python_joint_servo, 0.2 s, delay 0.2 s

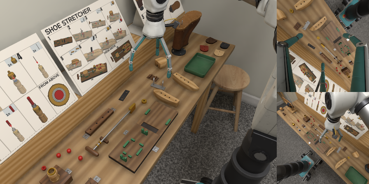R joints 85 46 -80 107 -92 97 137, 457 -137 252, 0 0 -100, -23 97 0, 160, tips 0 -86 200, 75 43 200, -75 43 200. Torso joints 421. Base. Camera 125 551 835, 36 -62 -69, -87 -50 0
arm.servo_j([1.476, 0.808, -1.397, 1.874, -1.611, 1.686, 2.397])
arm.gripper.move(0.160)
arm.move_thumb(0.000, -0.086, 0.200)
arm.move_index(0.075, 0.043, 0.200)
arm.move_middle(-0.075, 0.043, 0.200)
torso.move(0.421)
base.move(0.000, 0.000, 0.000)

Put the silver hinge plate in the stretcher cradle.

arm.servo_j([1.408, 0.929, -1.465, 1.875, -1.684, 1.576, 1.500])
arm.gripper.move(0.129)
arm.move_thumb(0.000, -0.069, 0.200)
arm.move_index(0.060, 0.035, 0.200)
arm.move_middle(-0.060, 0.035, 0.200)
